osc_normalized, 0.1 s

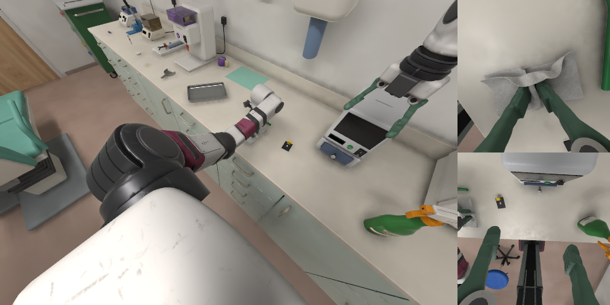R 555 -1 302, 0 0 -100, -21 -98 0, 100. L 520 304 15, 0 0 -100, 100 2 0, 12. Camera 98 49 580, 38 39 -84, 71 -70 0

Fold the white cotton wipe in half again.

[0.000, 0.000, 0.000, 0.000, 0.000, 0.000, -1.00, -0.006, 0.004, -0.002, -0.009, 0.008, -0.003, 0.89]
